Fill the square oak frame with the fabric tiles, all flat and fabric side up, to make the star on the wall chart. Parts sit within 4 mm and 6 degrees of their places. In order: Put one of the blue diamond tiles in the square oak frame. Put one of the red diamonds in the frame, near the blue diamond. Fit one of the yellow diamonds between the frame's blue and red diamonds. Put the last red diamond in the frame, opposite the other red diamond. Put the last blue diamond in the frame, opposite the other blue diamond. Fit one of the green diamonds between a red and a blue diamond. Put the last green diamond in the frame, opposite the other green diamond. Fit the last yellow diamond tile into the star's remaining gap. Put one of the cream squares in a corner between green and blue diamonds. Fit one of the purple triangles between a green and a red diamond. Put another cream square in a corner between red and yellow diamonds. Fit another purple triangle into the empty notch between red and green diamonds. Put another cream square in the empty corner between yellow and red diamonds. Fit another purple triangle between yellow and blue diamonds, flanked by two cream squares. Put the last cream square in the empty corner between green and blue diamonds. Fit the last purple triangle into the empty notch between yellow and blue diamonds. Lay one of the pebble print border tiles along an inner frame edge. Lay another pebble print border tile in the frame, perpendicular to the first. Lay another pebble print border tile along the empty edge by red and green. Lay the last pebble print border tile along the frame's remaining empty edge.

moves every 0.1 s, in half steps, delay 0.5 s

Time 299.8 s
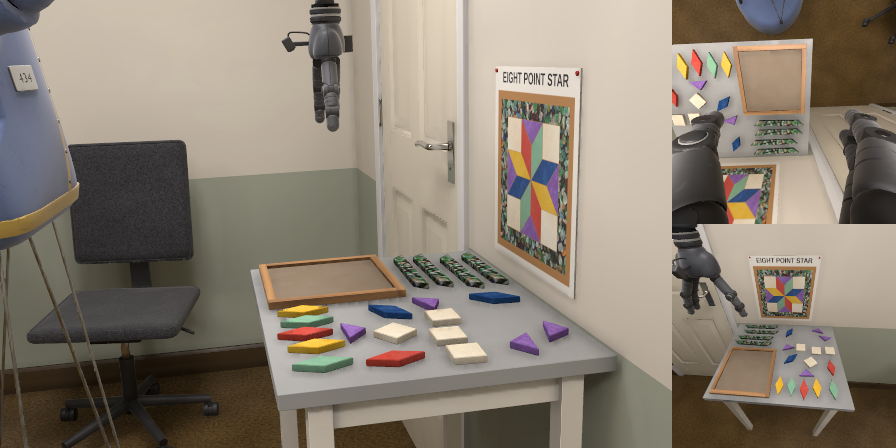C512 R496526614500600500493500600152t500408677i515590678m485590678e486429508

R497498502
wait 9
B504500500
B512501500
B521502500
B524503500
B519502500
hold
hold
hold
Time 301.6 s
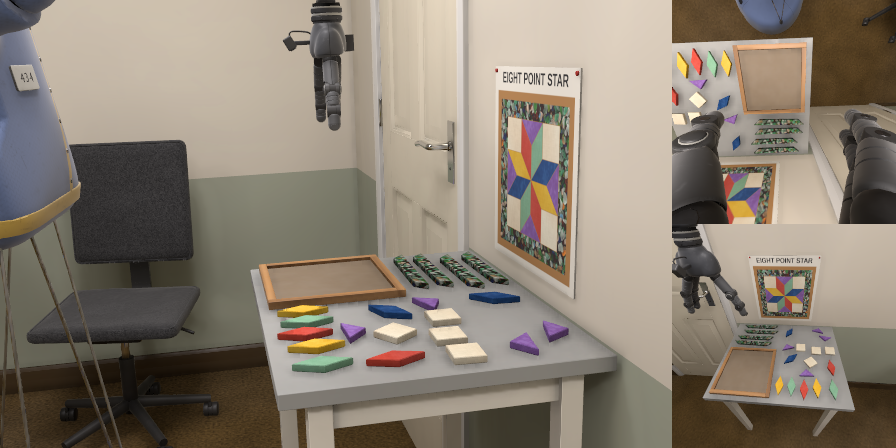C512 R499525615500600500493500600152t500408677i515590678m485590678e491430508

hold
hold
hold
hold
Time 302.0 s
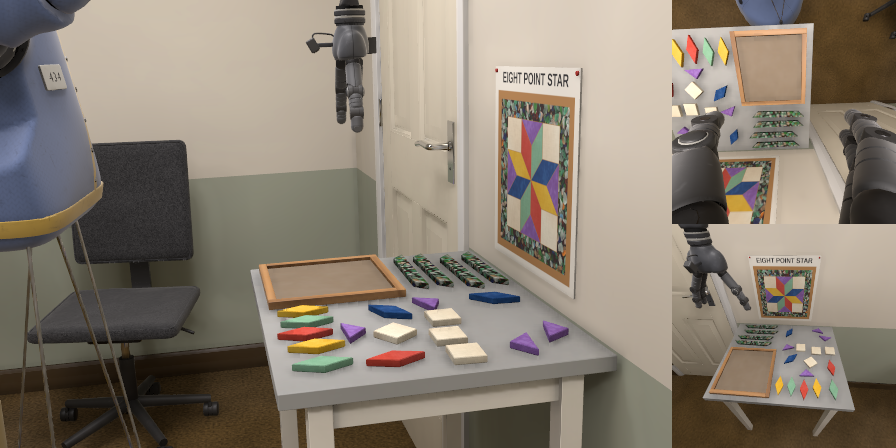C512 R507526616499600500493500600152t500408677i515590678m485590678e496429509

hold
R496496500t500501500i500499500m500499500
R504500495t500509500i500491500m500491500e498496497
R516506488t500512500i500488500m500488500e494484490
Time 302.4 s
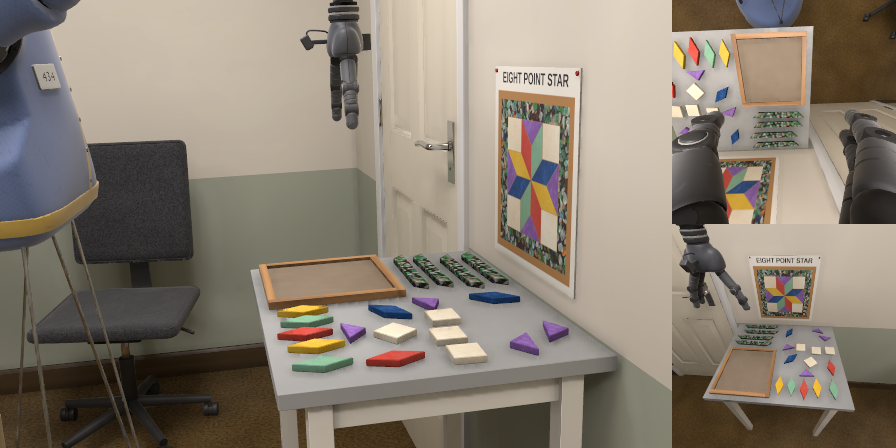C512 R506526616500600500493500600152t500408677i515590678m485590678e496429509

R537516471t500511500i500489500m500489500e485464479
R555528451t500509499i500490499m500490499e477450469
R565546441t500507500i500489500m500489500e490482464
R570562438501498497500t500506500i500489500m500489500e509526460
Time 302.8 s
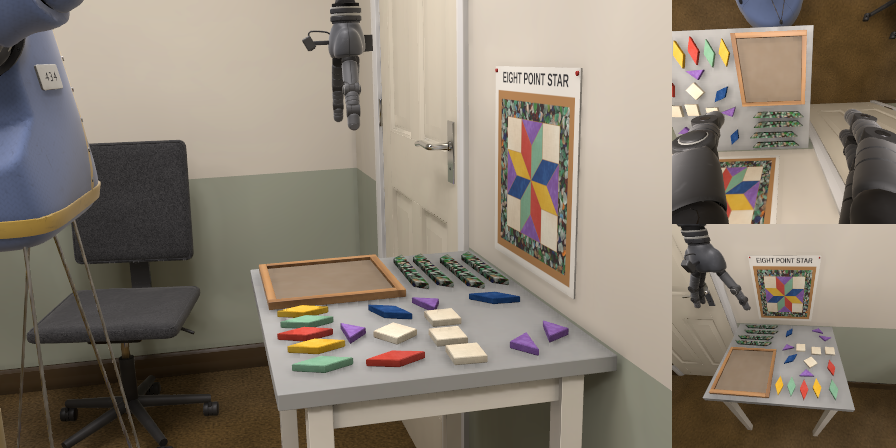C512 R506526616500600500493500600152t500409677i515589678m485589678e495429509

R574582440t500506500i500489500m500489500e522554462
R576596444t500507500i500489500m500489500e524564470
R573602447t500507500i500489500m500489500e522566475
R570606445t500508500i500489500m500489500e522570478
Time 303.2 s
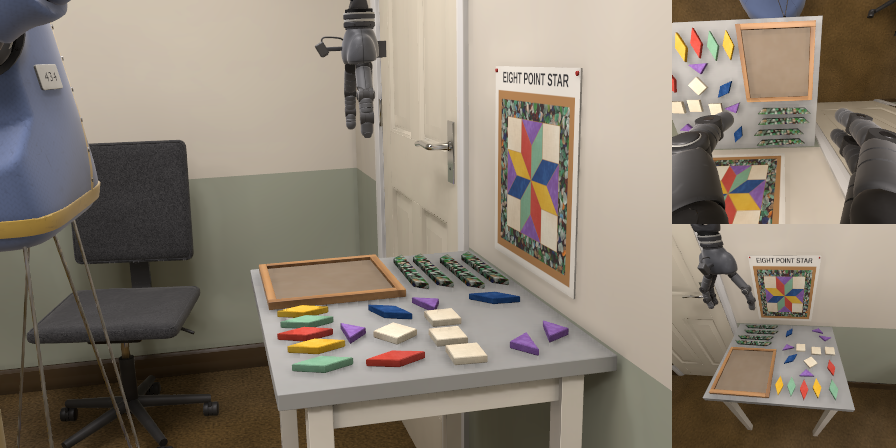C512 R515531608500600500493500600128t500423677i515574678m485574678e492421503

R570606445501498497500t500508500i500488500m500488500e520570479
R570608445t500509499i500488496m500488496e519574482
R573606443t500509500i500488491m500488491e518576487
R575602442t500509500i500488485m500488485e516572491
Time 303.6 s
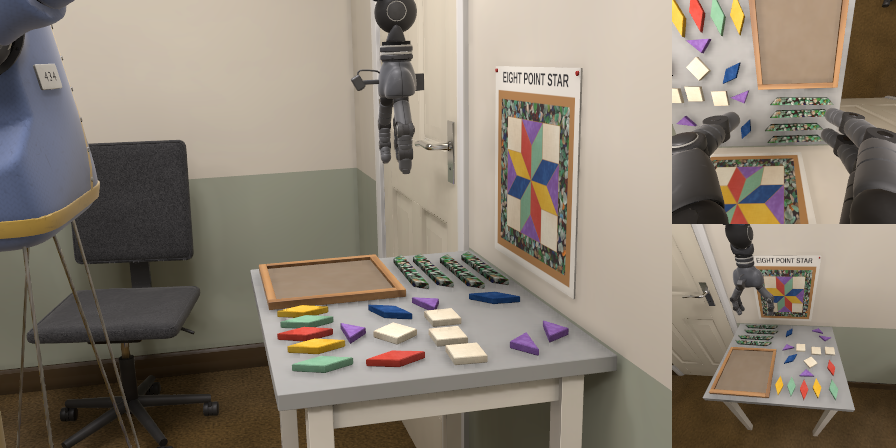C512 R532550594500600500492500600107t500431677i515561678m485561678e496433496

R571588444t500509500i500488485m500488485
R563572449t500511493i500489490m500489490
R541552464499498498500t500512489i500491496m500491496
R523532484t500512484i500496499m500496499
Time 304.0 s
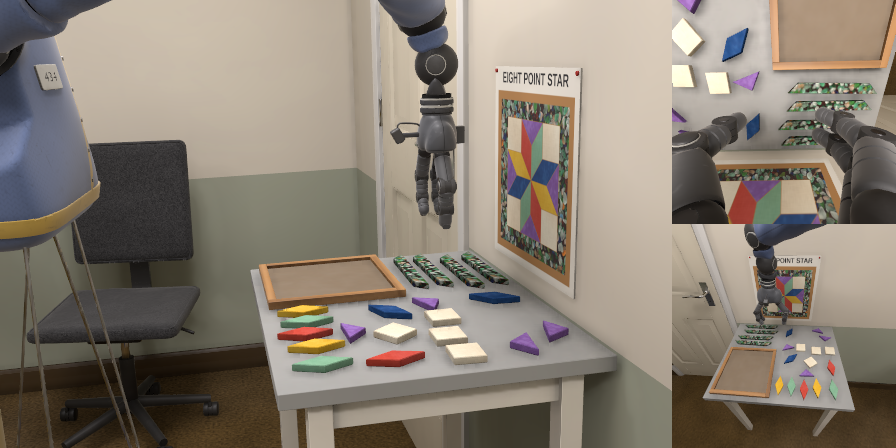C512 R548574582499600500491500600082t500441677i515546676m485546676e500448493

R510516497t500512487i500496500m500496500
R503506501t500509492i500498500m500498500
Rt500507497
Rt500502502
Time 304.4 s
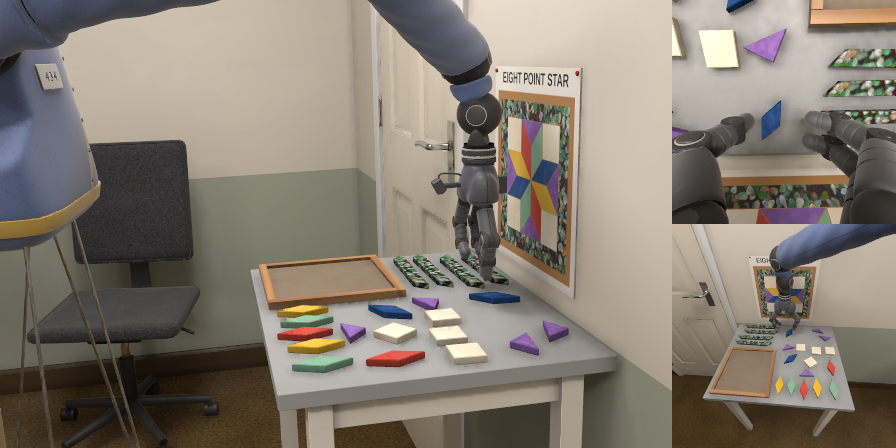C512 R563593569499600500491500600055t500454673i515531660m485531660e502460492

Rt500495504i500498500m500498500
Rt500503500i500500501m500500501
Ri500501500m500501500
Ri500501500m500501500
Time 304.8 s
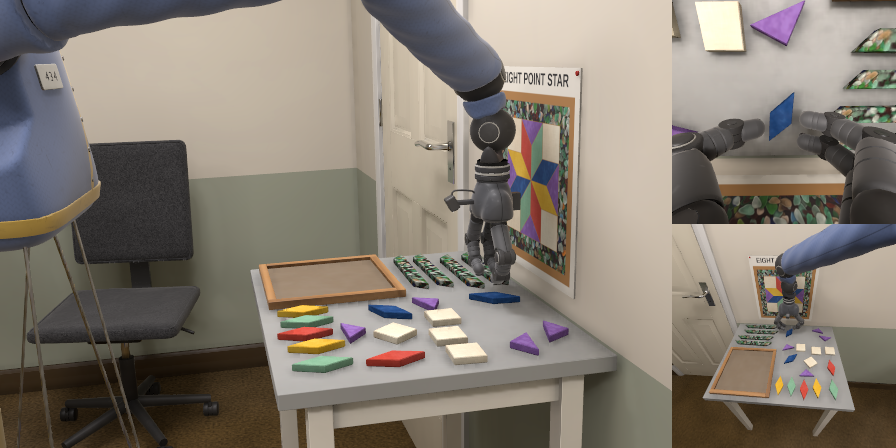C512 R566597568500600500491500600036t500468658i515527660m485527660e503462492

R498496504t500502499
R498494504
hold
hold
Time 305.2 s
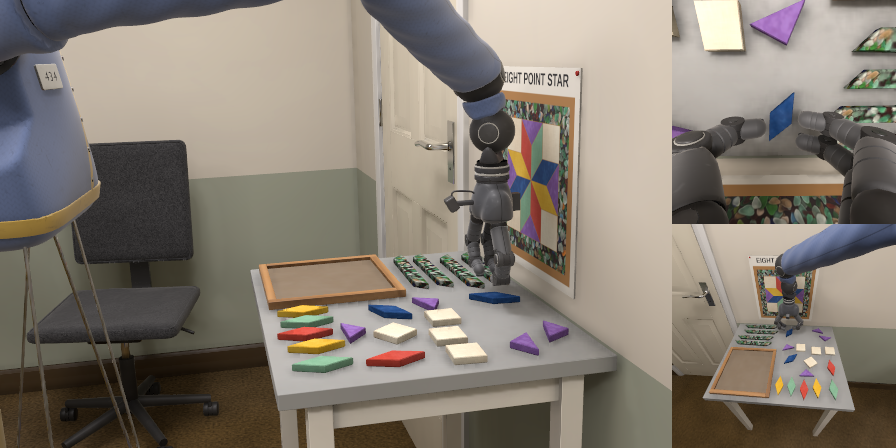C512 R566597568500600500491500600034t500469660i515526660m485526660e503462492

hold
R492512495
R488526491
R490532494e503524501
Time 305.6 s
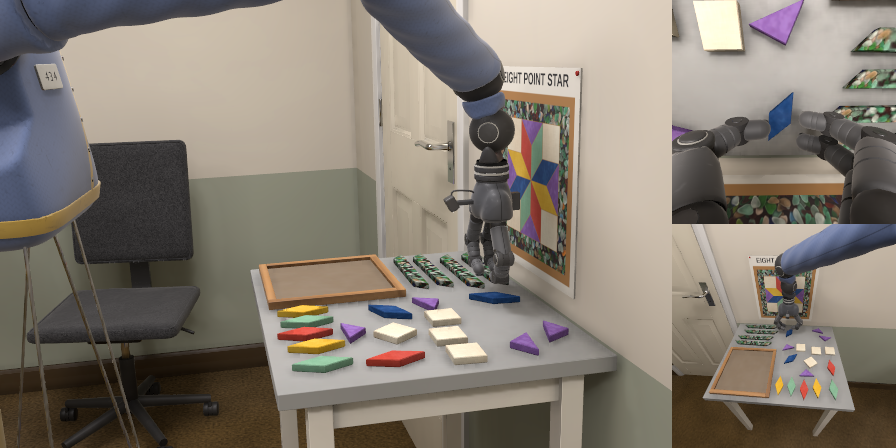C512 R566596568500600500491500600031t500472659i515526660m485526660e503461492

R495528499e503520510
R498520501
R498512501
R497504499
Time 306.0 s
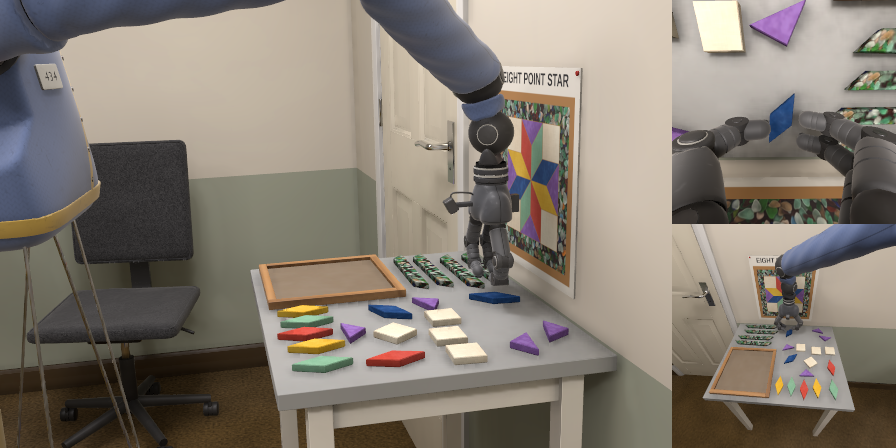C512 R565599567500600500491500600031t500472659i515526660m485526660e503463491

hold
hold
hold
Rt500504500i500495500m500495500
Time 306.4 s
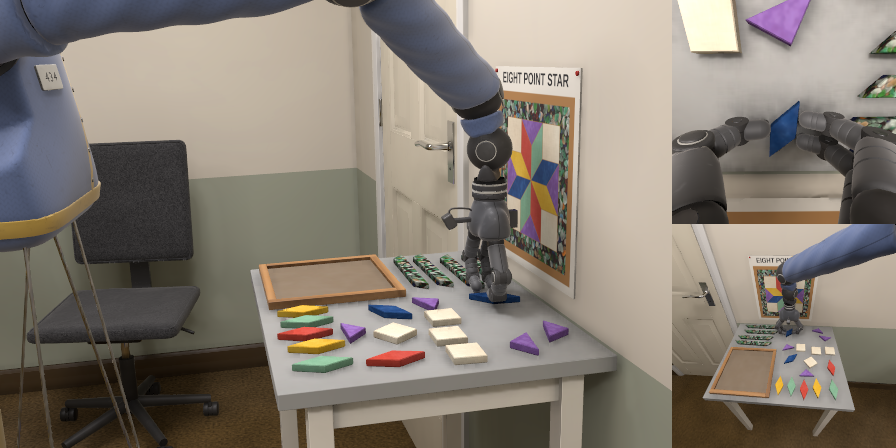C512 R564605567500600500491500600031t500472659i515526660m485526660e503466492

hold
Rt500504500i500495500m500495500
Rt500500499i500500499m500499499
Rt500502498i500499499m500498499
Rt500504497i500497498m500497498
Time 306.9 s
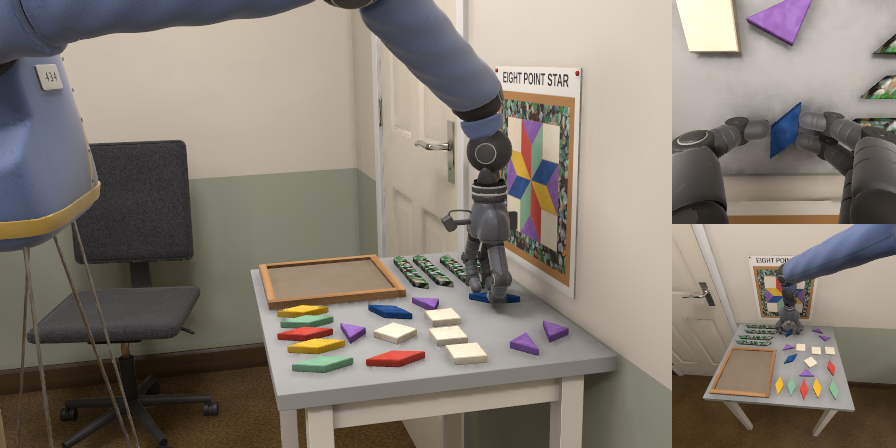C512 R564605567500600500491500600030t500473659i515526660m485526660e503466491

R498496501
R498490501t500505498i500496499m500496499
R500478500
R500462500
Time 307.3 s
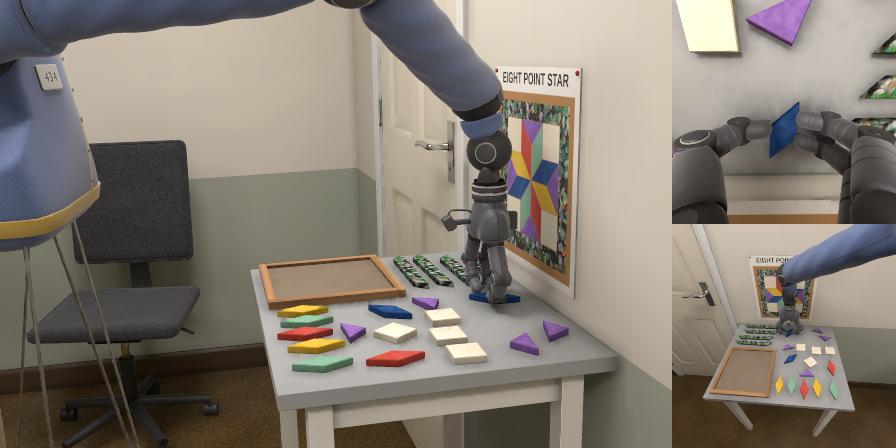C512 R564605567500600500491500600027t500474659i515523660m485523660e503466491

R492450502500504500500m500495498
R477446509500508500500
R449458521500514500500e496480489
R415474536500524500500e496490486
